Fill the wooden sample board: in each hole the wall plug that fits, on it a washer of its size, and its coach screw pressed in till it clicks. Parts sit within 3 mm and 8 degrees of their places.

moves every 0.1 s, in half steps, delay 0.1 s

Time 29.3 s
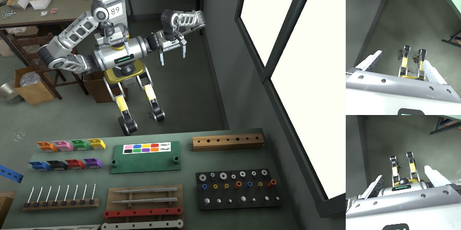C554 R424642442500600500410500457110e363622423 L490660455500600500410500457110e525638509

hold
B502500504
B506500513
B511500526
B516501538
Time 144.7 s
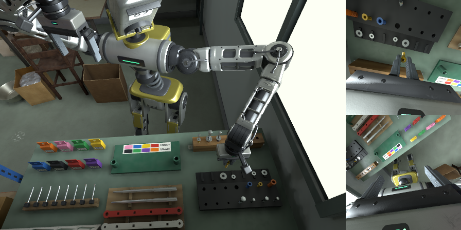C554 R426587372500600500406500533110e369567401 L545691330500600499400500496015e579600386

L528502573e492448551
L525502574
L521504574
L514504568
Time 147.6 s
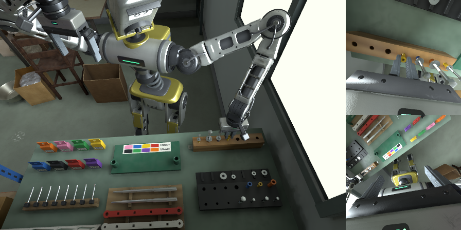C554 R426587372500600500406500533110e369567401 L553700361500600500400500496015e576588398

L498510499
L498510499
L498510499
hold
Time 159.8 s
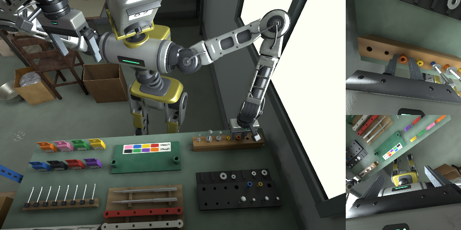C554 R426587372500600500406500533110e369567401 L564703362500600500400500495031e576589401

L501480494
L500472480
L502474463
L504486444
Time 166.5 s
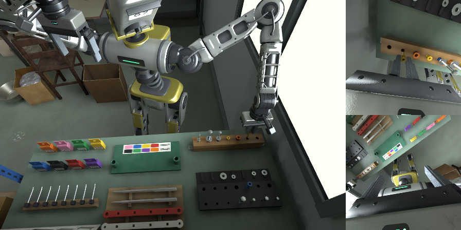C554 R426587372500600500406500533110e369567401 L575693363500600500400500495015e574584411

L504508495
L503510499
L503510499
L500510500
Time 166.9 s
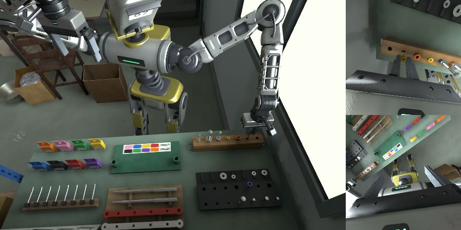C554 R426587372500600500406500533110e369567401 L576695362500600500400500495015e574586410

L500512500
L500512500
L500512500
L500512500
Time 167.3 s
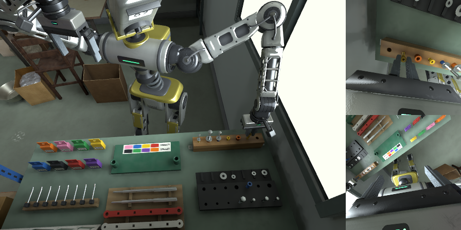C554 R426587372500600500406500533110e369567401 L576697362500600500400500495015e575587409

L500510500
L500510500
L500510500
L500512500
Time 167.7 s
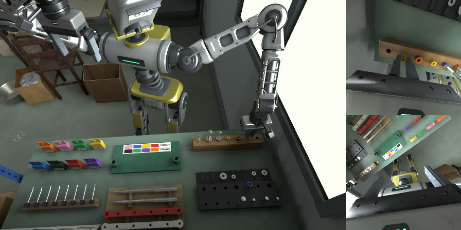C554 R426587372500600500406500533110e369567401 L576699362500600500400500495015e576588407

L500512500
L500512500
L500510500
L500510500
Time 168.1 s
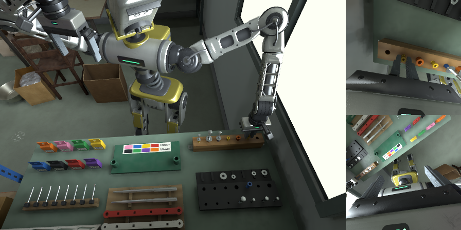C554 R426587372500600500406500533110e369567401 L576702362500600500400500495015e577589405

L500508500
L500500500
hold
hold
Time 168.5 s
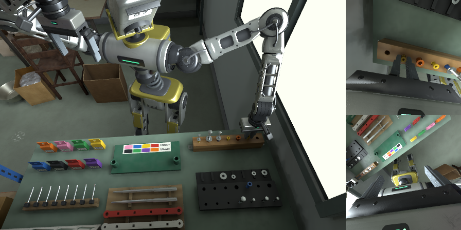C554 R426587372500600500406500533110e369567401 L576702362500600500400500495015e577589405

hold
hold
hold
L500500500500500500515
L500500500500500500513
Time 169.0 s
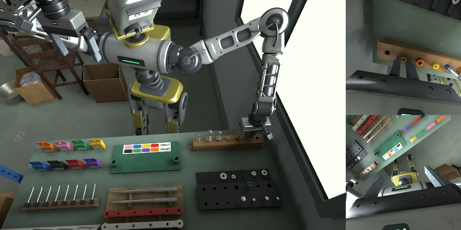C554 R426587372500600500406500533110e369567401 L576702362500600500400500495015e577589405

hold
hold
L501496498
L501486498
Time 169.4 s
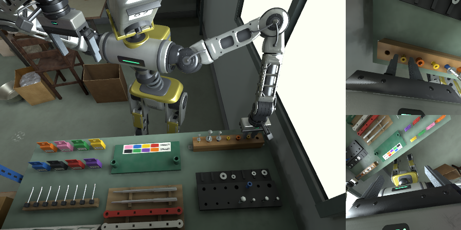C554 R426587372500600500406500533110e369567401 L576702362500600500400500495028e577589405

L500478491
L500476476
L501480456
L499488436
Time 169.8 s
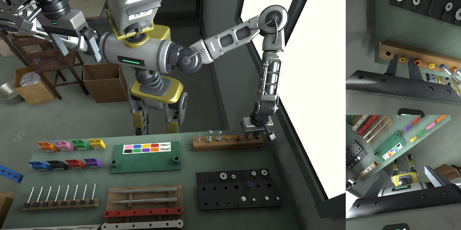C554 R426587372500600500406500533110e369567401 L576697357500600500400500495028e576589405

L496496423
L488502422
L483502424
L480500425
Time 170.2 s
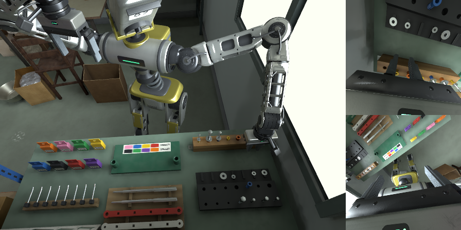C554 R426587372500600500406500533110e369567401 L574697342500600500400500495028e579594398

L478500424
L476500425
L476500425
L477504425
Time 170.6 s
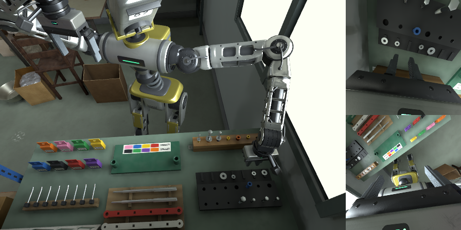C554 R426587372500600500406500533110e369567401 L569697325500600500400500495028e580604387

L481510432
L490518447
L495518463
L500514476
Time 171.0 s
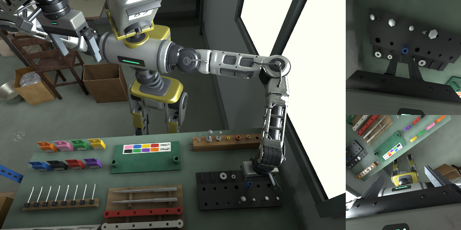C554 R426587372500600500406500533110e369567401 L566700312500600500400500495028e579616378

L501510487
hold
hold
hold
L500504500
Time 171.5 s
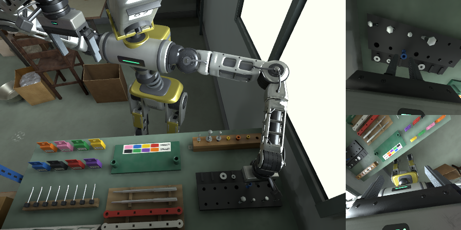C554 R426587372500600500406500533110e369567401 L566701309500600500400500495028e578619375

L498510499
L498518499
L499524497
L499520497
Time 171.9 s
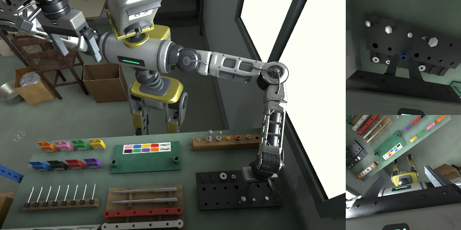C554 R426587372500600500406500533110e369567401 L566705309500600500400500495028e578621374

L500512500
hold
hold
L500500500499502502472
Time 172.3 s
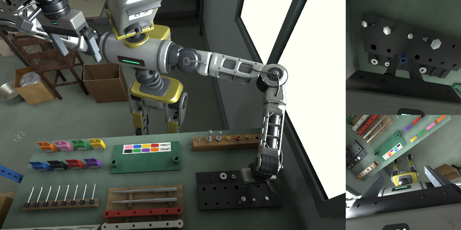C554 R426587372500600500406500533110e369567401 L566706309500600500400500495028e578622373

hold
L500500500500500500500
hold
hold
hold
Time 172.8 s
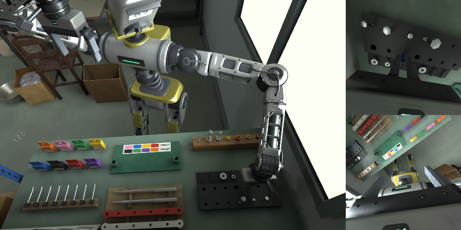C554 R426587372500600500406500533110e369567401 L566706309500600500400500496017e578621374

L500492500
L500484500
L500474500
L500464500
L499452502
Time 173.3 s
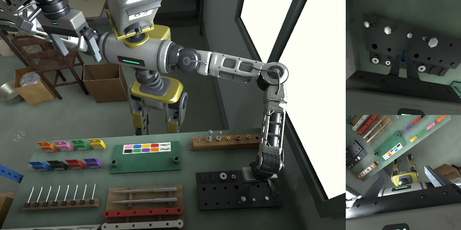C554 R426587372500600500406500533110e369567401 L566703309500600500400500496017e578620374

L499446511
L496452531
L495460553
L503474565e508446554
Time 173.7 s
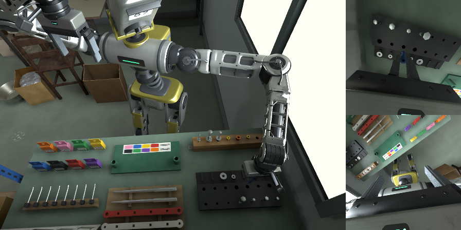C554 R426587372500600500406500533110e369567401 L565691313500600499400500496017e580610382

L512486569e504454553
L524496566
L539500562
L545502560
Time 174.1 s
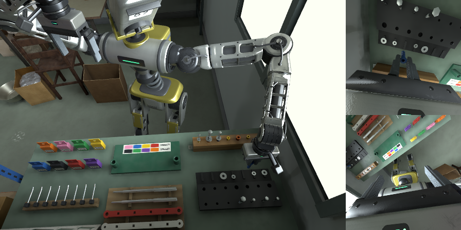C554 R426587372500600500406500533110e369567401 L568689327500600499400500496017e580602391

L546502557
L548500558
L549500560
L544502562
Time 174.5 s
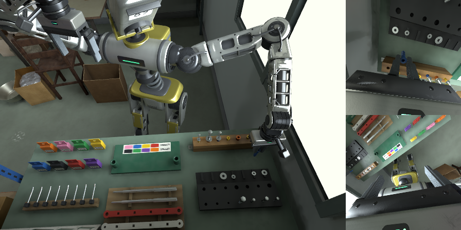C554 R426587372500600500406500533110e369567401 L578689340500600500400500496017e579595401

L537504563
L523504559
L512504554
L505506546
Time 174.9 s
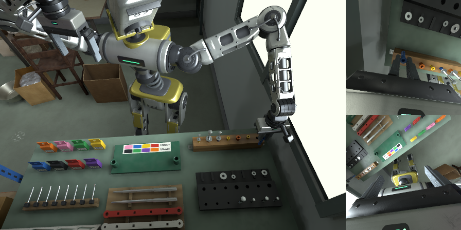C554 R426587372500600500406500533110e369567401 L586690353500600499400500496017e577590410

L501504536
L500502524
L500502515
hold
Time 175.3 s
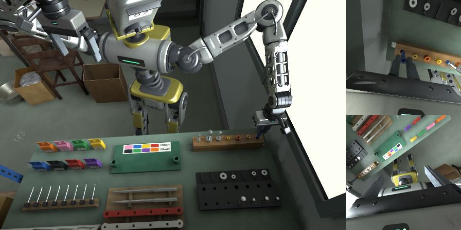C554 R426587372500600500406500533110e369567401 L586690361500600500400500496017e575588415

hold
hold
L502502501
L504504500
L504508500
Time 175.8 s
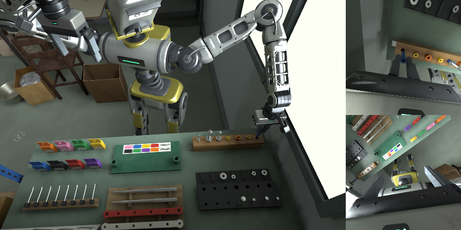C554 R426587372500600500406500533110e369567401 L587691362500600500400500496017e575588415

L502510501
L502510501
L500510500
L500510500
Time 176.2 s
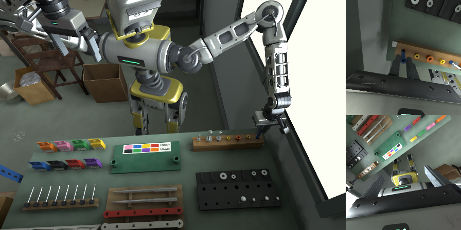C554 R426587372500600500406500533110e369567401 L587693362500600500400500496017e575589414

L500510500
L500510500
L500510500
L499510502
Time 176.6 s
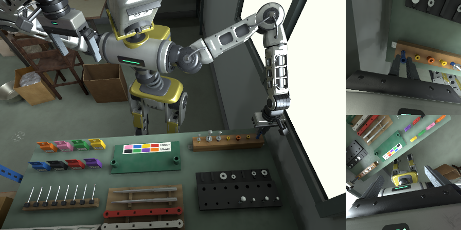C554 R426587372500600500406500533110e369567401 L587695362500600500400500496017e576590413

L500510500
L500510500
L500510500
L500510500
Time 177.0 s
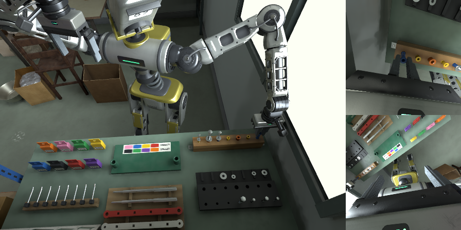C554 R426587372500600500406500533110e369567401 L587698362500600500400500496017e577591412

L500512500
L499512502
L499510502
L499510502
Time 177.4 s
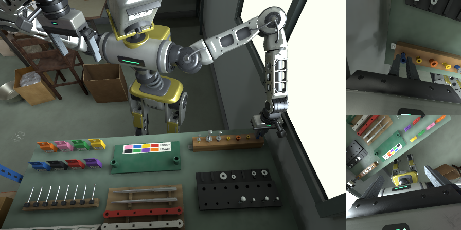C554 R426587372500600500406500533110e369567401 L587700362500600499400500496017e577592411

L499512502
L499514502
L499514502
L499514502
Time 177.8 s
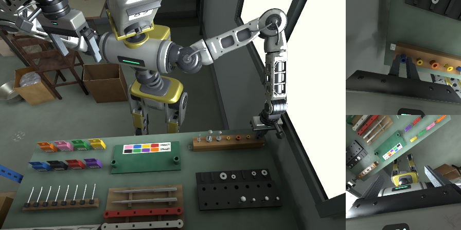C554 R426587372500600500406500533110e369567401 L587702362500600499400500496017e578593410

L499512502
L499510502
L499500502
hold
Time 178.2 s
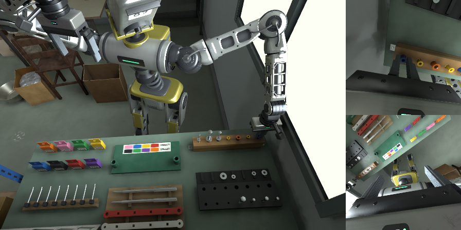C554 R425587372500600500406500533110e369567401 L587703362500600499400500496017e578593409

hold
hold
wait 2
L499500502502500501514
L499500502502500501512
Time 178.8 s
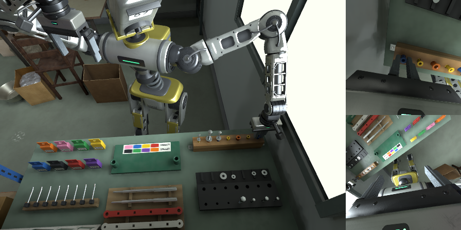C554 R426587372500600500406500533110e369567401 L587703362500600499400500496017e578593409

hold
L500500500
L500496500
L500488500
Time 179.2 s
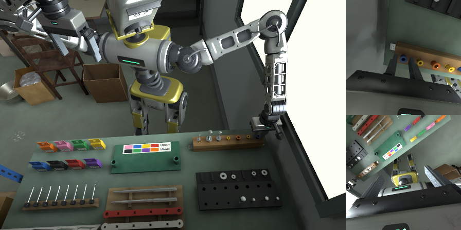C554 R426587372500600500406500533110e369567401 L587703363499600500400499496029e578593409

L499480493
L500472485
L502472468
L502484448
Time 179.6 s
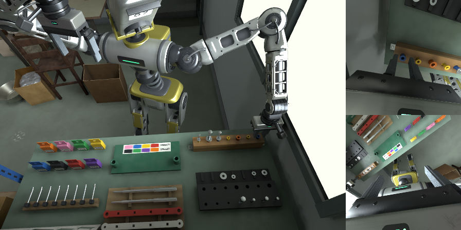C554 R426587372500600500406500533110e369567401 L587698360500600500400500496029e577592410

L502494435
L502500428
L502500430501498498506
L500500429
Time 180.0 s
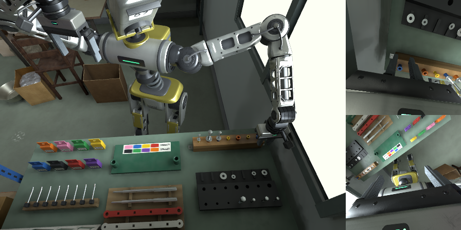C554 R426587372500600500406500533110e369567401 L587697348499600500400499496029e579596403

L499504431
L500514434
L502530444
L502548459
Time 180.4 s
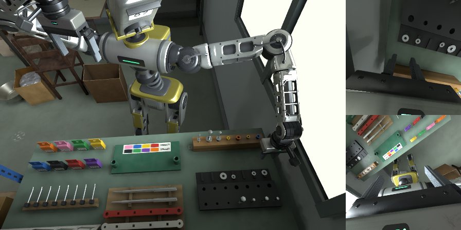C554 R426587372500600500406500533110e369567401 L587698333500600501400500495035e581604392

L501554474
L499548482
L499534488
L500522491
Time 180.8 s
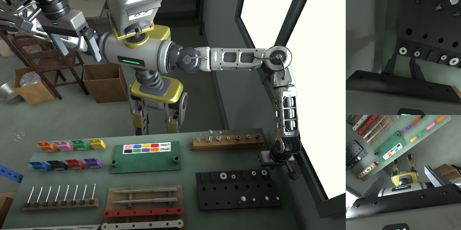C554 R426587372500600500406500533110e369567401 L587709325500600501400500495035e580613383

L502512496
hold
L500500500
hold
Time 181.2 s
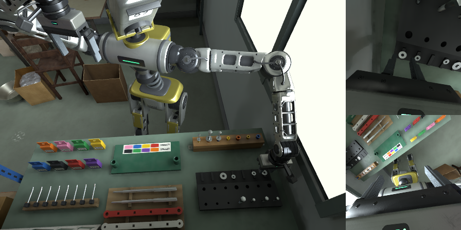C554 R426587372500600500406500533110e369567401 L588712325500600501400500495035e580614382

hold
L501506498
L503512499
L504522500
L504528500
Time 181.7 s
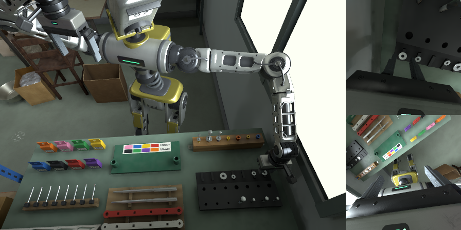C554 R426587372500600500406500533110e369567401 L588714324500600501400500495035e580615381

L502522501
L502512501
hold
L498502499
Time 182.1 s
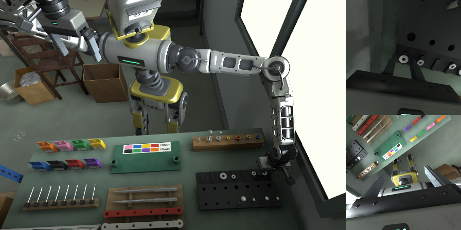C554 R426587372500600500406500533110e369567401 L588718324500600501400500495035e580617379

L498500499500500500465
L500500500
hold
hold
hold
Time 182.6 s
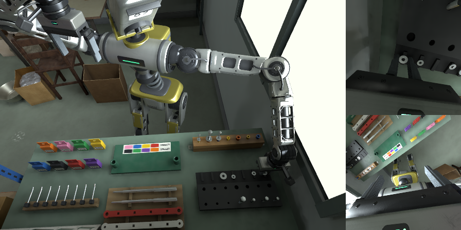C554 R426587372500600500406500533110e369567401 L588718324500600501400500495023e580617379

hold
L500492500
L499484502
L497472501
L499462502
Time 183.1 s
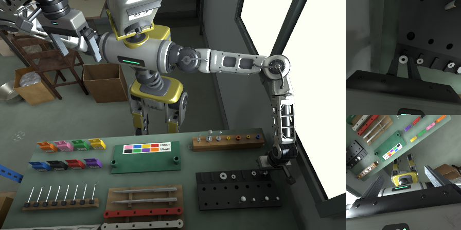C554 R426587372500600500406500533110e369567401 L588714325500600501400500495023e580615381

L499450511
L499444522
L498444539
L498448552499500502500
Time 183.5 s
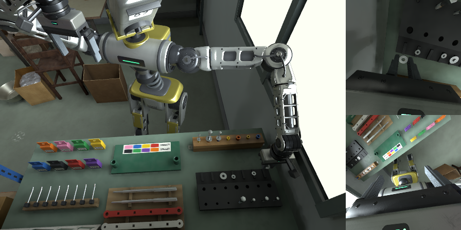C554 R426587372500600500406500533110e369567401 L588703329501600500400501495023e581607388

L499460564e498454561
L498476572
L495492577
L495500577
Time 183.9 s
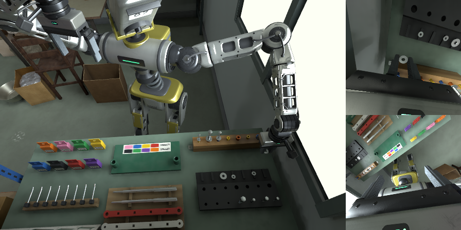C554 R426587372500600500406500533110e369567401 L587697343500600500400500495023e580599398

L496506571
L498510561
L499512550
L499510539
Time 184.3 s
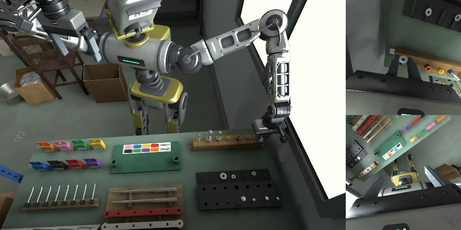C554 R426587372500600500406500533110e369567401 L587698357500600500400500495023e578593407

L500506524
L500504513
L499502506500502500500
hold
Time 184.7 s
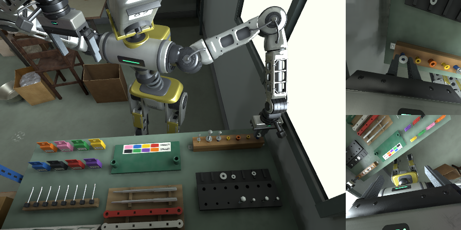C554 R426587372500600500406500533110e369567401 L586700362500600500400500495023e577591410

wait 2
L502502501
hold
L503504499
L503504499
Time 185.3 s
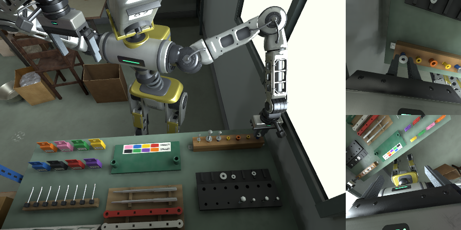C554 R426587372500600500406500533110e369567401 L587700363500600500400500496023e577591410

hold
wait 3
L501502498
L501504498
L500504500
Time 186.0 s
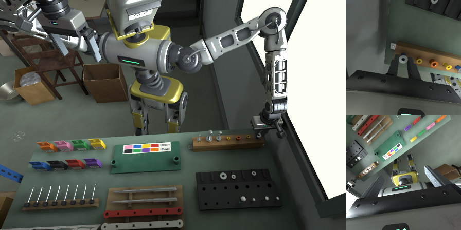C554 R426587372500600500406500533110e369567401 L587701362500600500400500496023e577592409

hold
L500502500
L500504500
hold
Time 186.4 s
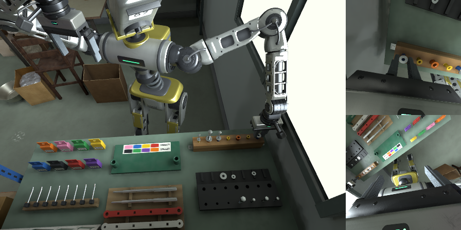C554 R426587372500600500406500533110e369567401 L587701362500600500400500496023e577592409

L500500500
hold
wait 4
L500500500500500500514
L500500500500500500508
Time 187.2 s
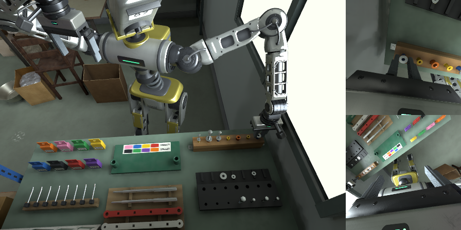C554 R426587372500600500406500533110e369567401 L587701362500600500400500496023e577592409

hold
hold
hold
L501492498
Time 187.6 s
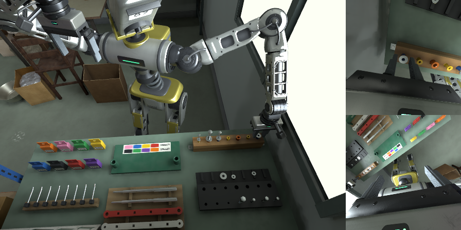C554 R426587372500600500406500533110e369567401 L587701362500600500400500496031e577592409

L500484496
L500480485
L500482471
L499488451
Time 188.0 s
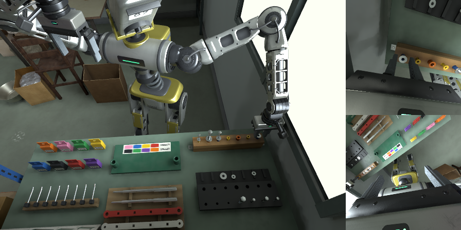C554 R426587372500600500406500533110e369567401 L587698360500600500400500496031e577591410

L497496435
L488500431
L478502433
L472502436
